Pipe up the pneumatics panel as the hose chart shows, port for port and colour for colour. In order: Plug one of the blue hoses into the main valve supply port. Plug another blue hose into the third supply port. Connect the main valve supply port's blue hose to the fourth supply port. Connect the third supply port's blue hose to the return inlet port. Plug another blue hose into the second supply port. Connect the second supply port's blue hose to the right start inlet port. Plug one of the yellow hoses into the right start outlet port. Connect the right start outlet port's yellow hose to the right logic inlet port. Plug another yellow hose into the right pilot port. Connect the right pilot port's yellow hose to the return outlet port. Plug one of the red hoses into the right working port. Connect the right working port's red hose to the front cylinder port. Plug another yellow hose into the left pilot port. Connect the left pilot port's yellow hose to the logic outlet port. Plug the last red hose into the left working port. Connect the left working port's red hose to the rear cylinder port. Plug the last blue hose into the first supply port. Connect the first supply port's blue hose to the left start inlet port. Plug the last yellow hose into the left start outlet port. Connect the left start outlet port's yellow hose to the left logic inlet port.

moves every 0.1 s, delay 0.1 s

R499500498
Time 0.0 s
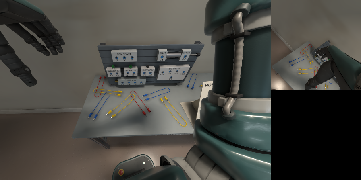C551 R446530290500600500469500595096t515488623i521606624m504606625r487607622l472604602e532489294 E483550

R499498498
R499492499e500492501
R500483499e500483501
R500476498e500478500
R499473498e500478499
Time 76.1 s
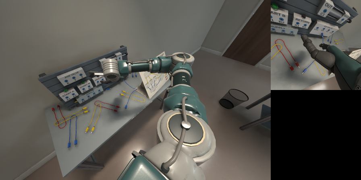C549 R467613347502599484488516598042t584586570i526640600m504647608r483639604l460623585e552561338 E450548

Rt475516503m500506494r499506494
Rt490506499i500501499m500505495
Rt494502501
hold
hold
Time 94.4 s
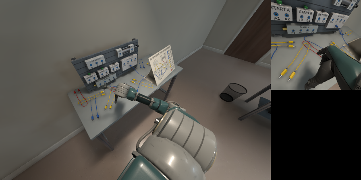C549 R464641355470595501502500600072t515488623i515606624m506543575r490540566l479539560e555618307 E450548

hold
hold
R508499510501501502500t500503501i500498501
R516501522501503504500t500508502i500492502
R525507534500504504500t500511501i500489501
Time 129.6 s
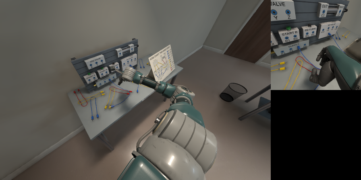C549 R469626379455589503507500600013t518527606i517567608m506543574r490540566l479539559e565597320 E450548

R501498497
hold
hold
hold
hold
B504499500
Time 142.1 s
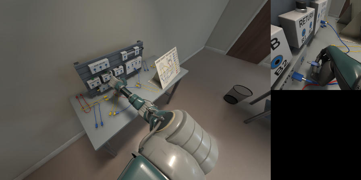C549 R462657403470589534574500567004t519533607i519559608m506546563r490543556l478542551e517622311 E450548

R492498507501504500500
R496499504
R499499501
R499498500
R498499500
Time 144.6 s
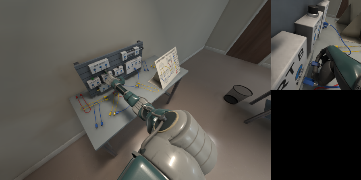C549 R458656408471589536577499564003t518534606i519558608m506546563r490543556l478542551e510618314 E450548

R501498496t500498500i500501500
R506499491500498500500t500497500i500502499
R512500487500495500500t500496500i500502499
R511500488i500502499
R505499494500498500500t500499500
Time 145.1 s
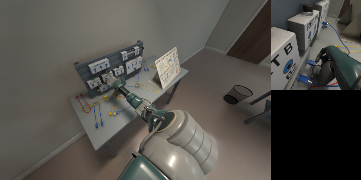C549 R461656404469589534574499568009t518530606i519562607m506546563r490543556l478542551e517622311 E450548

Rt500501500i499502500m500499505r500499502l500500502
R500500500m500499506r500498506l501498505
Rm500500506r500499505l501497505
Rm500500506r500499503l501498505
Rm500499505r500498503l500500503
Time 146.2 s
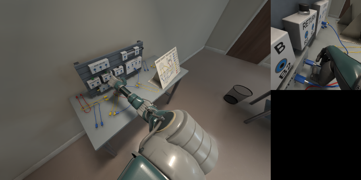C549 R462657404469589534573500568008t518531606i518564607m506543574r490540565l478539559e517622311 E450548

Rt500505500
Ri500495500
Ri501494500
hold
Rt500501500i501495500
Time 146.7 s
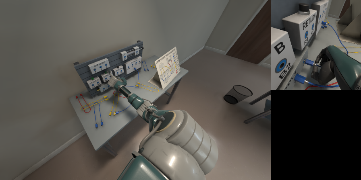C549 R462657404469589534573500568000t518536606i519556608m506543574r490540566l478539559e517622311 E450548

Rt500502500i501495499
hold
Rt500500499i500498499
Rt501508495i501491494m500500498r500500498l501500499
Rt502515491i503485490m500500497r500500497l501500497
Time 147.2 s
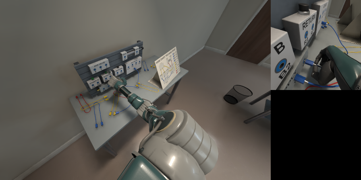C549 R462657404469589534573500568000t518537606i519553608m506543574r490540565l478539559e517622311 E450548

Rt502518488i504482487m500500497
Rt502518489i504483488m500500497r500500497
Rm500500497r500500497l501500498
Rt502516491i503485490m500500497l501501498
Rt501512494i502489493m500500497r500500497l500500498
Rt501509496i502491495m500500497l500500498
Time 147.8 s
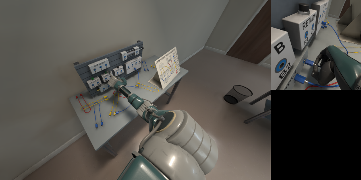C549 R462657404469589534573500568000t518538606i519552608m506544568r490540561l479540555e517622311 E450548

R499498499m500500497r500501497l500500498
R498497500t501509495m500500497l500501498
R496497501t501510495i502490494m500500497l500501498
R494498503t502512493i503488492m500501498r500501499
R492498504t502514492i503486491l500501499
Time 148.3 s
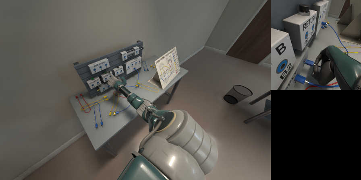C549 R461656405469589534573499568000t517538606i519552608m506544563r490541557l478541552e516621312 E450548

R490497505t503516491i504485489r499501499
R489497506t504517489i504483487r499501499
R489496506t504519488i504481486r499501499
Rr500501499
R492496503
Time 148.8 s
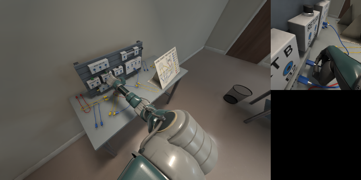C549 R459656407470589534574499568000t516538606i519553609m506545563r490543556l478542551e512620313 E450548

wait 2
R497498500
R501499498
R503499497
R502499496
R501499496
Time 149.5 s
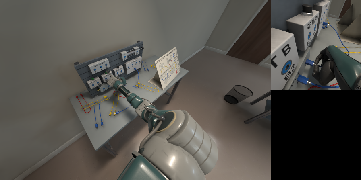C549 R461656406469589534573499568000t515539606i519552609m506545563r490543556l478542551e515621311 E450548

hold
Rt505517489i504483486
Rt504517490i504482487
Rt504515491i504484488
Rt504511493i503488490m500500501r500500501l500500501
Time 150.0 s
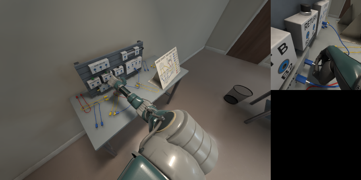C549 R461657405469589534573500568000t516540606i519551608m506545563r490543556l478542551e516621311 E450548

Rt502501498i500500496m500498504r500497503
Rt502490501i499512499m500499507r500498506l501497505
Rt501488501i498515500r500498508l501498505
Rt501487502i498514501r500500507
Rt500494500i499506500m500500502l500500502
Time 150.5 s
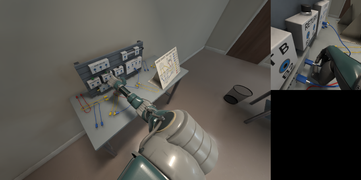C549 R461656405469589534573500568008t517530606i518564608m506543570r490540563l479539556e516621311 E450548

Rm500500504l500500502
Rt500501500
Rl500500502
hold
R502494497e505498502
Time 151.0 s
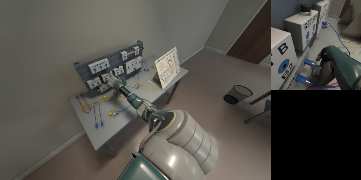C549 R461656405469589534573500568013t517527607i517567607m506543574r490540566l478539559e516622311 E450548

R504488494
R507481491
R509477489
R507481491
R503491495
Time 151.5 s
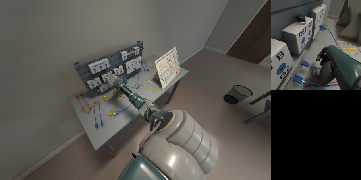C549 R464648402469589534573499568013t517527607i517567607m506543574r490540566l478539559e521622311 E450548

hold
hold
hold
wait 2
R499499498
hold
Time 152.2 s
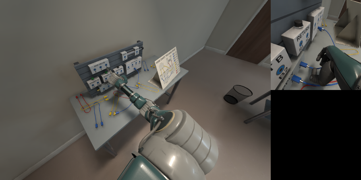C549 R464648401469589534573500568013t517527607i517567607m506543574r490540566l478539559e521622311 E450548

hold
hold
R510496487500496500500t500503500i500496501
R519494475500490500500t500506498i501494498r500500499
R521496466500484499500t500501500i500498500r500500501e549507485
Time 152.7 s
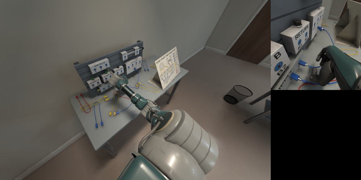C549 R468647396467589532569500573009t518530606i518564608m506543574r490540566l478539559e528624308 E450548

R517501461499478499500t500504498i501495498r500500499l501500500e554503484
R513507456499473499500t501511495i502489495m500500497r500500497l501500498e559499481
R511510452499468499500t500499500i500499500m500500501r500500501l501500500
R510512447500465498500t500496502i499505502r500500501
R510513445500463498500r500500502
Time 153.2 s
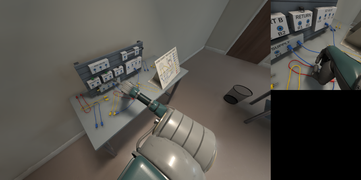C549 R474650375459590514531500595001t518535604i519558605m507543573r490540565l479539559e552624301 E450548

R509513445499463499500e559467490
R508512449499465499500e552461497
R507513455500469499500e540462502
R506513462500474499500e530465506
R504516473500479500500
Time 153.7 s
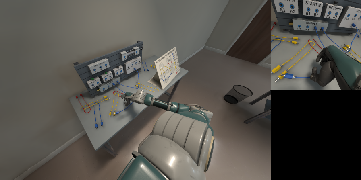C549 R479658346462592487467500594008t518530606i518564607m507543575r490540566l479539559e582605297 E450548

R502519484500485500500
R501514493500492500500
R500504498500497500500
hold
hold
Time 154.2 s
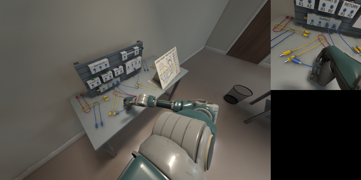C549 R480663342465592481453500588008t518530606i518564607m507543575r490540566l479539559e584601299 E450548

R490507496
R481515492
R480520492
R485521494
R492518496
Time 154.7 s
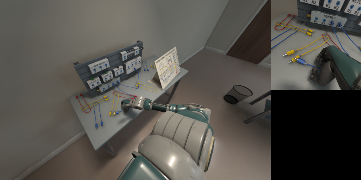C549 R474670340465592481453500588008t518530606i518564607m507543575r490540566l479539559e579608298 E450548

R497514498
R500508499
hold
hold
Rt499505501i500496501
hold
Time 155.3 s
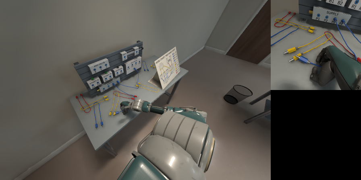C549 R472674340464592481453500588008t518531606i518564607m507543575r490540566l479539559e576612296 E450548

Ri501495500
Rt500502500i501495500
Ri501495500
R500502499i500495500
Rt499502500i500495500
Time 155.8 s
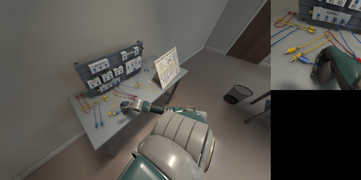C549 R472674340464592481453500588000t518535606i519556608m507543575r490540566l479539559e576612296 E450548

Rt499503500i500495500
Rt499503500
Rt500503500i501496499
Rt500504500i501495499
hold
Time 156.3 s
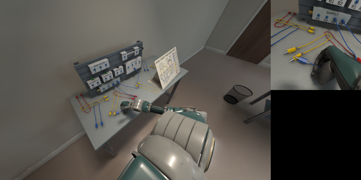C549 R472674340464592482453500589000t518537606i519552608m507543575r490540566l479539559e576612296 E450548

Rt499502498i500497498m500500499
Rt500507496i501494495m500500497r500500498l500500498
Rt501510494i502491493r500500497
Ri502490494m500500497l500500497
Rm500500497r500500497
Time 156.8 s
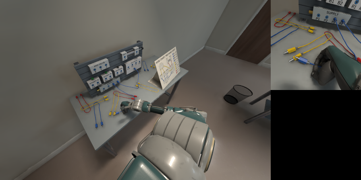C549 R472674339464592481453500588000t518537606i519551608m507544572r490540564l479539558e576612296 E450548

Rm500500497r500500497l501501498
Rm500500497r500500497l501501498
Rm500500497r500500497l500501498
Rm500500497l500500498
R503499499m500500497r500501497l500500498
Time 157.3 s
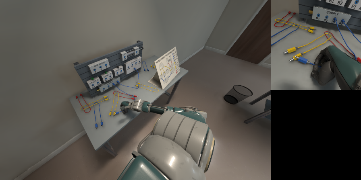C549 R472674339464592481453500589000t518537606i520551608m507544568r490540560l479541554e576612296 E450548

R508496500m500500497l500501498
R515495502l500501498
R522496503500499500500t500508496i501493496m500501498r499501499
R525498504t500505498i501496498
R523499504500499500500r500501499
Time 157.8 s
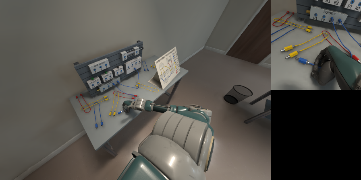C549 R478673340465592481453500588000t518537606i519551608m507544564r490541557l478541552e581607296 E450548

R516500502i501495497r500502499
R507500500
hold
Rm500500501
R500499499
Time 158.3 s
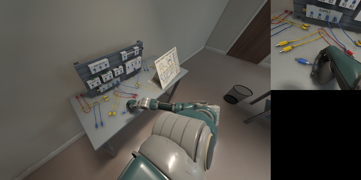C549 R485673342465592481452500588000t519537607i520551608m507545563r490543556l478542551e585601297 E450548

hold
hold
Ri500497497r500499501l500500501
R500500500t499499499i499504499m500499504r500499502l501498502
Rt499493500i498512500m500498508r500499505l501498505
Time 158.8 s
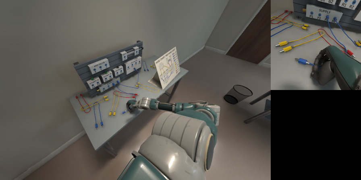C549 R485673342465592481452500588000t518537607i520551608m507545564r490543556l478542551e585601297 E450548

R500498499t499489501i498514500m499499509r500498506l501498507
R500492498i498511500r500499503
R500484499t500496500i499505500m500500502r500500502
R500475499m500500501r500500502
R499468499l500500501
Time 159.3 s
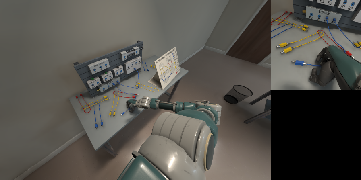C549 R485668342465592481452500588012t517527607i517566608m506543573r490541563l479539559e587598298 E450548

R499468498500499500500r500500502
R499472498r500500502e506478510
R499483499
hold
R500499499
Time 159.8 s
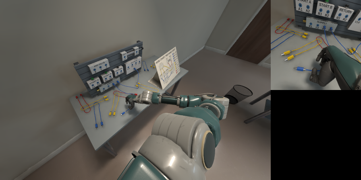C549 R485656342465592480452500588012t518527607i517566608m506543574r490541566l479539560e589590301 E450548

hold
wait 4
R499501500
hold
hold
hold
